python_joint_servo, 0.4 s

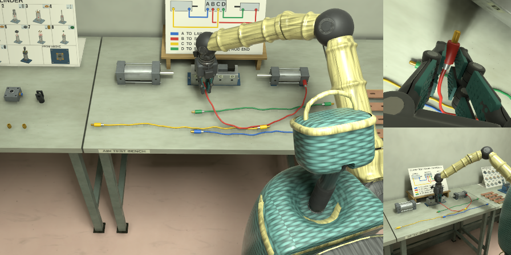R joints 126 7 38 86 -42 -56 53, 811 24 91, 0 0 -100, -10 -99 0, 14. Torso joints 588. Base. Camera -388 500 1476, 58 -20 -79, -32 -95 1
arm.servo_j([2.195, 0.122, 0.670, 1.505, -0.735, -0.982, 0.918])
arm.gripper.move(0.014)
torso.move(0.588)
base.move(0.000, 0.000, 0.000)

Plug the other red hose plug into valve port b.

arm.servo_j([2.167, 0.128, 0.604, 1.495, -0.718, -0.931, 1.076])
arm.gripper.move(0.000)
torso.move(0.587)
